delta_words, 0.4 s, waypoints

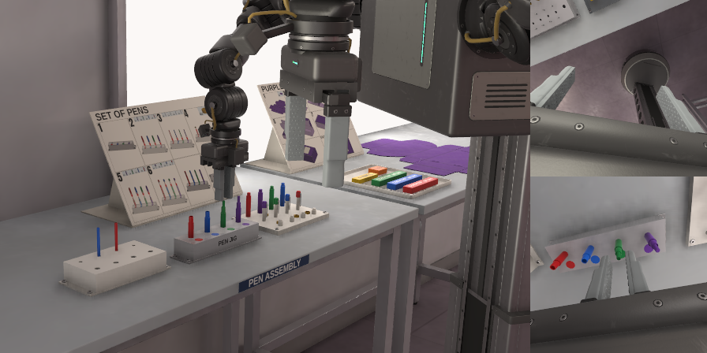R -78 485 1734, -1 100 1, 64 0 77, 20. L 58 194 836, 0 100 0, -29 0 96, 110. Base. Camera 1465, 1 25 97, 100 -3 0

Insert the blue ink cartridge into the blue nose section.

R left 54 up 30 near 48 tipright 1 L right 0 B500500500
